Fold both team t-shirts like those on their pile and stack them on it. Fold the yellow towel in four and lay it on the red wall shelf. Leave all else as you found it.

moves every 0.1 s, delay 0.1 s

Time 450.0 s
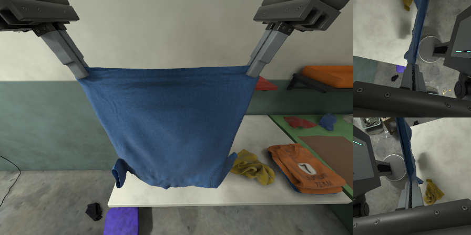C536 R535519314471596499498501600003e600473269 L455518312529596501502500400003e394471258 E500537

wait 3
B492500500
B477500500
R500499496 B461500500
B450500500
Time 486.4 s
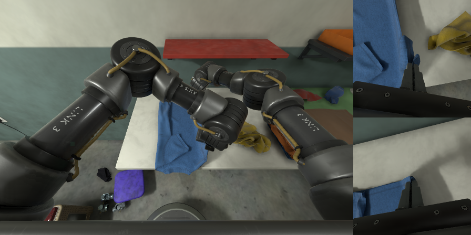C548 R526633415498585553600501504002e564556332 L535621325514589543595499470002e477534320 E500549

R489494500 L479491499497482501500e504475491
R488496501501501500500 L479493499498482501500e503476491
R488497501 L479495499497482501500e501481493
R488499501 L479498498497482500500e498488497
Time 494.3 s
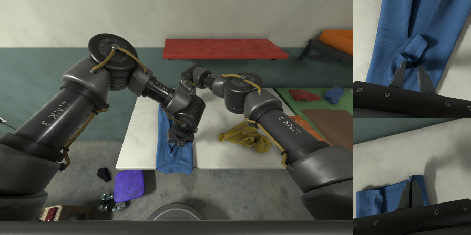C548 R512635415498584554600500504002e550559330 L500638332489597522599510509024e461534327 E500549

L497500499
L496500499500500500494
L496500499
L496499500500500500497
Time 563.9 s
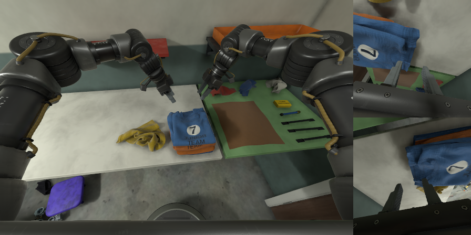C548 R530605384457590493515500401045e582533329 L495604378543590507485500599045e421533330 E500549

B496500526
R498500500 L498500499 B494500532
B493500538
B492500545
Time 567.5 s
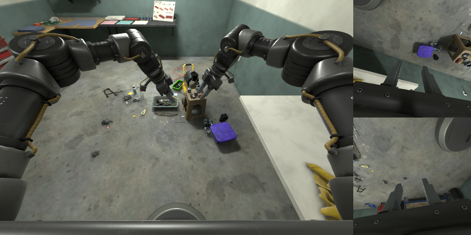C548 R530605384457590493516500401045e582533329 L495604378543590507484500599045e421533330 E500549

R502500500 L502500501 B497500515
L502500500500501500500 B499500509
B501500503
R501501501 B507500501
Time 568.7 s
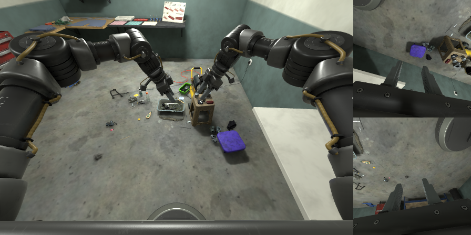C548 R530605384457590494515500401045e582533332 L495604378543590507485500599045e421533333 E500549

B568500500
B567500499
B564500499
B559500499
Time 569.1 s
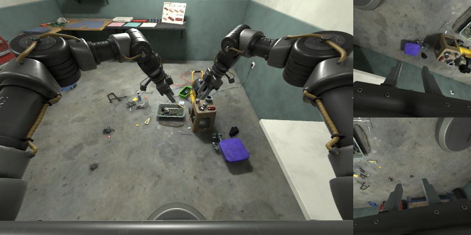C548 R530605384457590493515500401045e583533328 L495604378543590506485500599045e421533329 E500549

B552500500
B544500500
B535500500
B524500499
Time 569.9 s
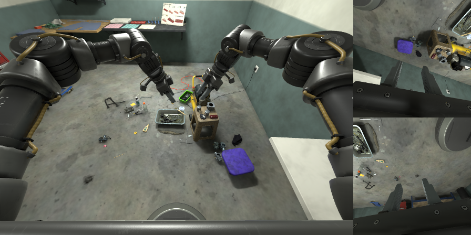C548 R530605384457590493515500401045e582533328 L495604378543590506485500599045e421533329 E500549

L501500500 B503500478
L502501501 B504500471
R502501501 B505500465
B506500459
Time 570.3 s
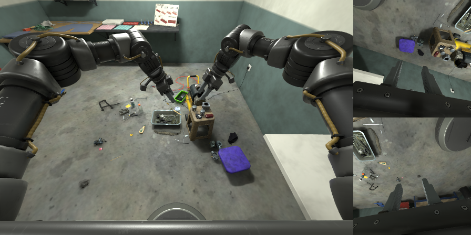C548 R530605384457590494515500401045e583533329 L495604378543590507485500599045e421533330 E500549

L501499499 B507499453
B508499447
R501500500 B509499441
R502500500 B510499437
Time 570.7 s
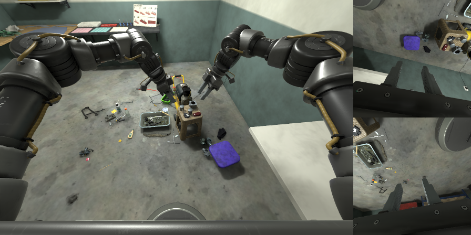C548 R530604384457590494515500401045e583533329 L495604378543590507485500599045e422533330 E500549

L501500500 B510499431
B511499427
B511499422
R501500500 B512499420
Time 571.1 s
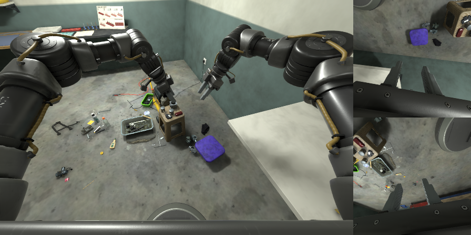C548 R531605384457590493515500401045e586533327 L495604378543590506485500599045e425533332 E500549

R501500500 L501500500 B512499417
B513499415
B513499413
L500499499 B514498410
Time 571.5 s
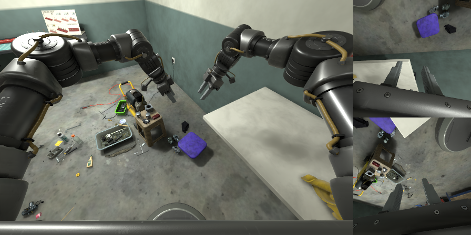C548 R531605384457590493515500401045e583533328 L496604378543590506485500599045e422533329 E500549

B513498410
B513498411
B513498411
B513498413
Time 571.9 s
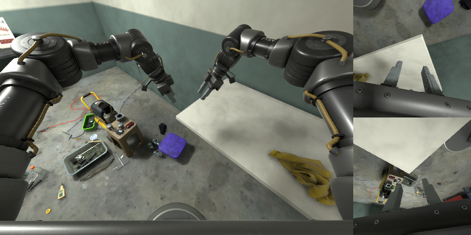C548 R531605384457590493515500401045e583533328 L496604378543590506485500599045e422533329 E500549

B513498414
B512498417
B512498418
B511498423
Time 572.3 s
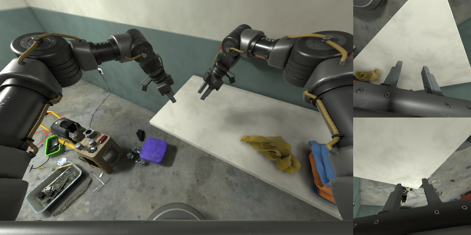C548 R531605384457590493515500401045e586533326 L496604378543590506485500599045e425533333 E500549

B511498425
B510499431
B510499435
B509499440
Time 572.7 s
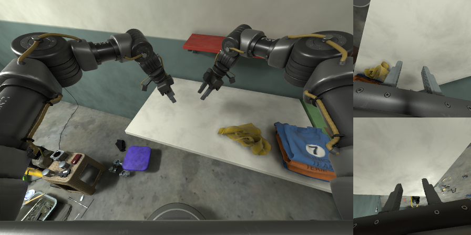C548 R531605384457590493515500401045e583533328 L496604378543590506485500599045e422533330 E500549

B508499444
R499500500 L499500499 B506499450
B506499457
R498499499 L498499499 B505499462
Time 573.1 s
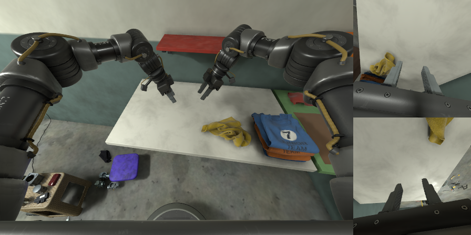C548 R531605384457590493515500401045e583533328 L495604378543590506485500599045e421533329 E500549

B504499470
B503499477
B502499483
R498500500 L498500500 B501499491
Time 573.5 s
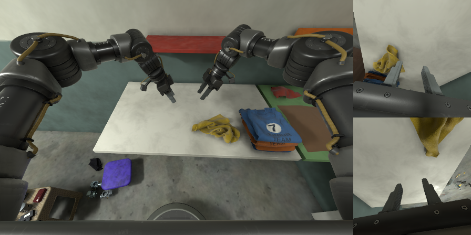C548 R530605384457590493515500401045e583533328 L495604378543590506485500599045e421533330 E500549

hold
hold
hold
hold
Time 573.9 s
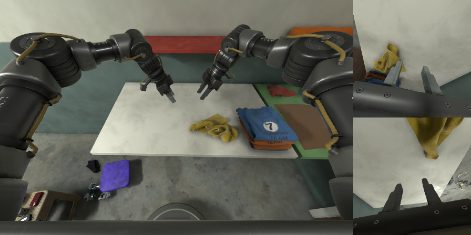C548 R530605384457590494515500401045e582533329 L495604378543590507485500599045e421534330 E500549

L501499499
hold
hold
hold
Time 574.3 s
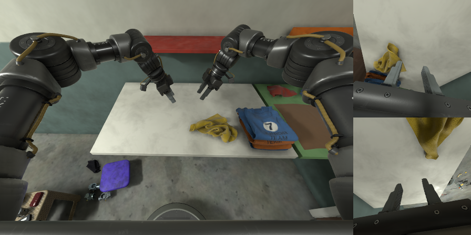C548 R530605384457590494515500401045e582533329 L495604378543590507485500599045e421533330 E500549

R503500500501498499500 L499499499501503503500 B500500500
R506501500502495497503 L497499498503507506500
R510502502503491495500 L496498497505511509500
R512502503504489494500 L494498496506513512500
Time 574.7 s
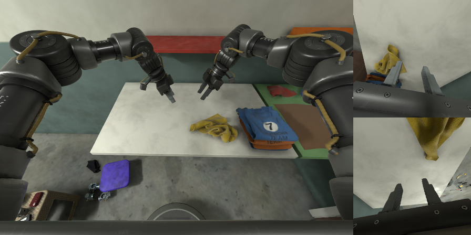C548 R531605384458591493518501402045e582532329 L495604378540591506489498599045e423532329 E500549

R512502504504489494495 L493498495507514513500
R513503503504489494494 L493498494507514514503
R513504503504488494500 L494498494507515513500
R512504502505488494500 L494497495506515514495
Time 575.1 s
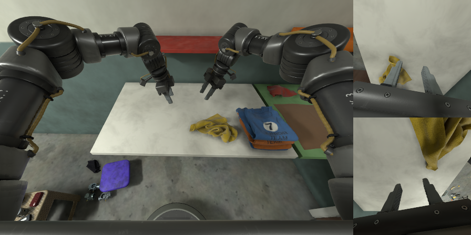C548 R536606385467594493532504405048e577530329 L492603376526596508508489599048e429526329 E500549

R511504502505488493500 L494498496506515514500
R511504503505489493500 L494498496507514514500
R511504503504488493500 L494498496507515513506
R511504502504489494497 L494497495507515513500
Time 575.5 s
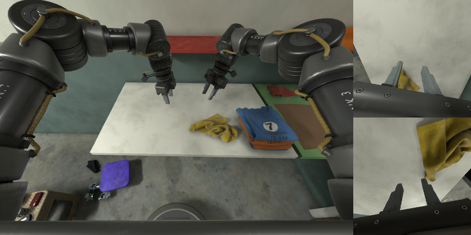C548 R540608386476597494548506412042e574528329 L490603375510599513530484594043e436520327 E500549

R510505501504488494507 L493497496506515513500
R510505501504488494500 L494497496506515513500
R510505502505488493500e498500500 L494497497507514514500
R510504503505489493500e499502501 L494497497507514514503e517486492
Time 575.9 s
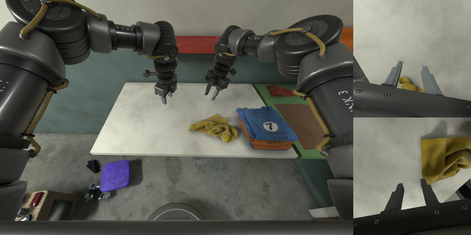C548 R545609387485599496562506422039e573527329 L487602373497598521551483584043e441515325 E500549

R509505503505489494500e500503501 L493498497507515514500
R510505503504489494497e501501500 L494497497507515513495
R510505502504488494500e501500500 L494498496507515513500
R510504502504488493496 L494498495506514513500
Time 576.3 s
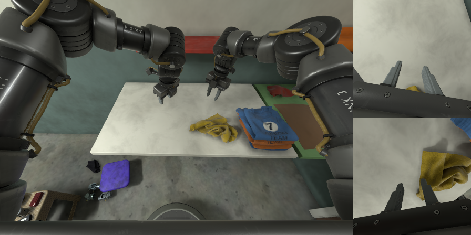C548 R548611388493600501573505432039e572527329 L485601372485593532570487571046e447510322 E500549

R509504502505488493500 L494499495506514513504
R508504502505488494500e506501500 L496498496507514513500
R508505501504488495500 L496498496508515511500
R507506500503487496500 L496498496509516509500
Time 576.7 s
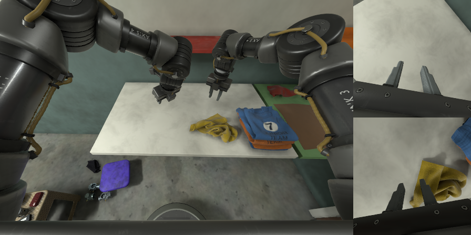C548 R552613389502600506584502445035e574526329 L483600370476587544583495555040e452507320 E500549

R507507500501485498503 L496498496510516504500
R506507500500484499500e510507500 L497498496510517501500
R506508499500483500500 L497499496511517500500
R505509499500483500494 L497499497511518500503
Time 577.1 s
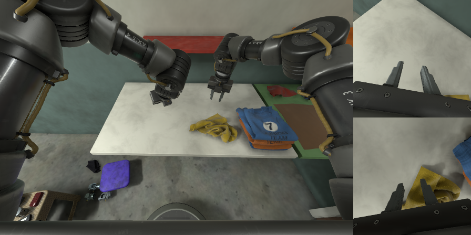C548 R554615389504600509592500460037e576528329 L481599369480579558593497538040e450505319 E500549

R506509500500482500500 L499499496511518499500
R506509500499483500500e507508500 L499498496511518499500e475507507
R505510499500483500500 L499498495512517499495e474511509
R505511499500483500500 L499499496511517499500e474512508
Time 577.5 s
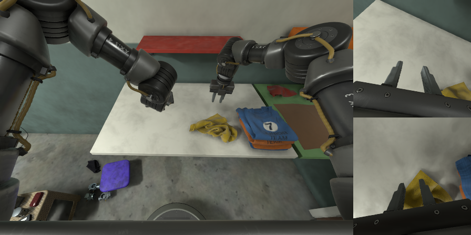C548 R557619389502600509599500486031e580530329 L481599367498568573599492510043e443504320 E500549

R505513499500482500500e507508500 L500499495511517499500e470514508
R506513499499483500500e506512501 L499499493511518499500e457524510
R505513500500483500503 L499500492511518499500e442533510
R504512500500484500497 L498500494511518499500e426540505
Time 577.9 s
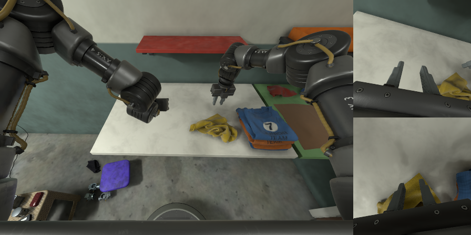C548 R559624389499600509600500509031e583534329 L481598365517556581599491486038e431511324 E500549

R502510499500485500500 L498500495510515499500
R502508499500488500500e504506500 L498499495509512499500
R503507499500490500500e503510501 L500499494507511499503
R503508498500490500500 L500499494507511499500
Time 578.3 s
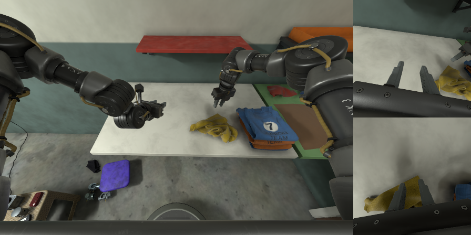C548 R561628389498600508596500529028e585536329 L480599363534545582593494465038e404526324 E500549

R502509498499489500500 L500498494507512499500
R502509498499488500500 L499497495508513499495
R502508499500490500500 L500496496508512498500
R502508498500491500500 L500497496508511498500e477535481
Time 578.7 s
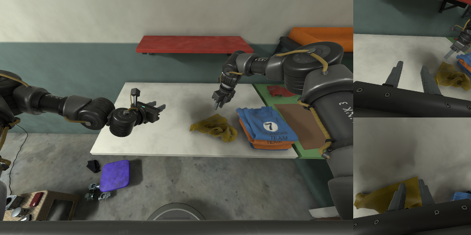C548 R561632388497600507590500543028e585539329 L480599361546538580587497452041e382551316 E500549

R502506499500494500500 L501497497506508498500e486521487
hold
hold
hold
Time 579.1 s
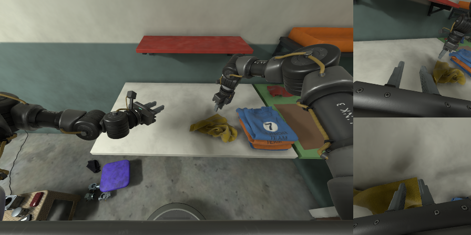C548 R562634388496600507586500551028e585540329 L479598360554532578582500443036e375561311 E500549

L501500500500500500500
hold
hold
hold
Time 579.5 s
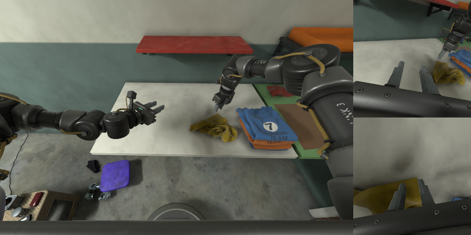C548 R562634388496600507586500551028e585540329 L479598360554532578582500443036e375561311 E500549

R502506498
R503512496499500500500
R505520494498500499500e501518501 L500500500
R505522495498500499500e500521501
R503521496
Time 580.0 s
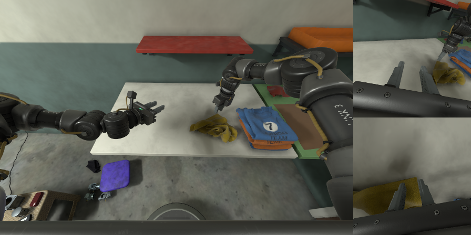C548 R563638387497600506586500551028e586543329 L479598360554532578582500443036e375561311 E500549

R501514498
R500508499
R500505500500500500494
R499503500
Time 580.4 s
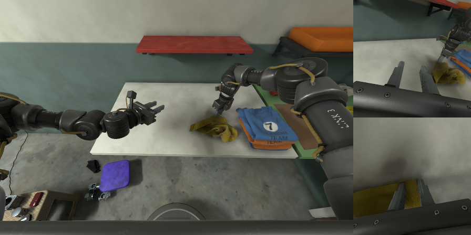C548 R564644386497600505586500551028e586548329 L479598360554532578582500443036e375561311 E500549

R498502500500500500488
R498501499
R497501498500500499494
R497502498
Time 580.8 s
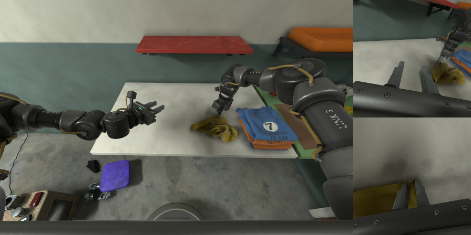C548 R563645386497600505586500551017e586549330 L479598360554531578582500443036e375561311 E500549

R497503498500500500497
R497502498
R497502498500500500495
R497502498
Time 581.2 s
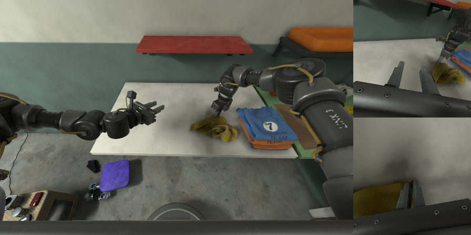C548 R562645385497600505586500550006e586549330 L479598360554531578582500443036e375561311 E500549

R497502498
hold
hold
hold
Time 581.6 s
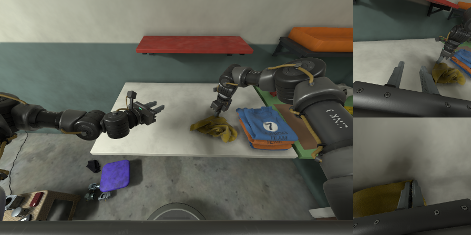C548 R561645385498600505586500551004e585548330 L479598360554531578582500443036e375561311 E500549

R499498499500500501500
R499494499501500501500
R499488498
R499482498502500501500
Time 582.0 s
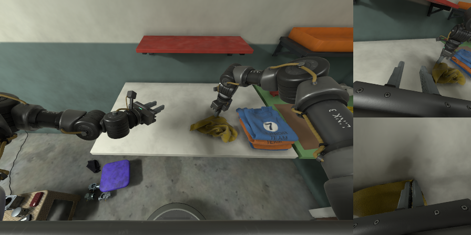C548 R561643384497600506586500551004e586548329 L479598360554532578582500443036e375561310 E500549

R498476499505501503500
R497472499508503504500
R497466499509505505500
R496462498509505505500
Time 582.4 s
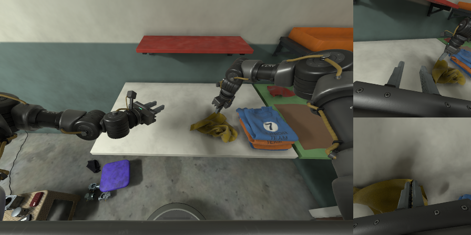C548 R560634384493599513587499549004e594542327 L479598360554532578582500443036e375561311 E500549

R495460499508505505500
R492462499508504504500
R493463500507504504500
R495464500506503503500
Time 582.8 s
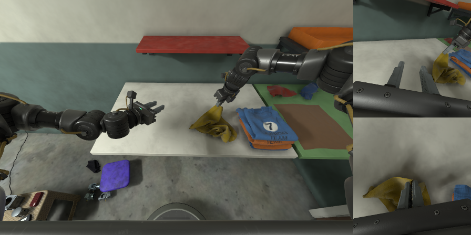C548 R558619383489596525590499543004e603534322 L479598360554531578582500443036e375561311 E500549

R496470499505503503500
R497479498503502502500e505486494
R498489499502501501500
hold
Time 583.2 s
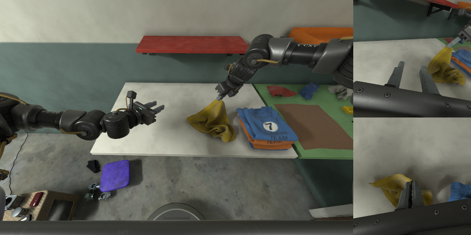C548 R556609383486594531592500540004e607528319 L479598360554532578582500443036e375561311 E500549

R500500500
hold
R500500499500501500500
hold
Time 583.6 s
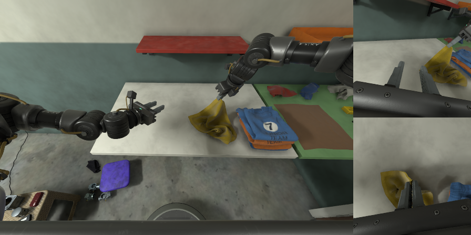C548 R556608383486594532592500540004e607527319 L479598360554532578582500443036e375561311 E500549

R500499500
hold
hold
hold
R498488498503501501500
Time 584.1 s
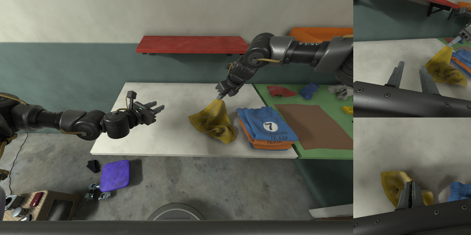C548 R556608383486594532592500540004e607527319 L479598360554532578582500443036e375561311 E500549

R495475497507503502500
R491460496511505504500
R489452495513506505500
R489447494514507505500
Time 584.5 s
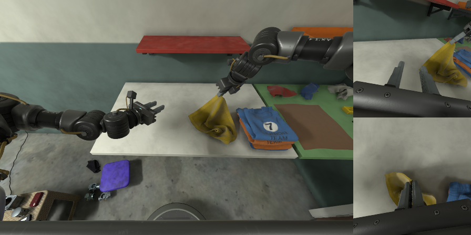C548 R554600382485591539593499537004e610524316 L479598360554532578582500443036e375561310 E500549

R489446494514506504500
R488446496513506504500e503474486
R487446497513506504500e498473488
R486445499513506504500e494472489
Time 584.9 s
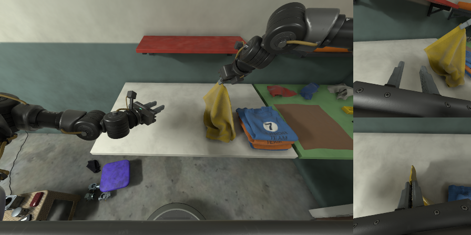C548 R551582380484582555595499530004e613515310 L479598360554532578582500443036e375561311 E500549

R486444500514506504500e491473490
R487444501514507503500
R487444500514507502500
R485444501514506502500
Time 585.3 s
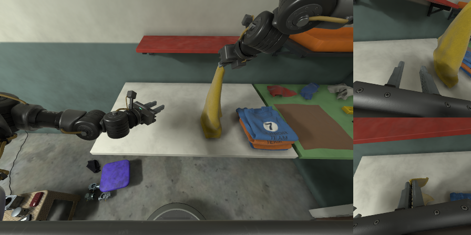C548 R545558380485568572598500521004e611504306 L479598360554532578582500443036e375560311 E500549

R484445501514506502500
R484446500513506502500e476469489
R484446499513506501500e473462482
R486447498513506501500e473463480
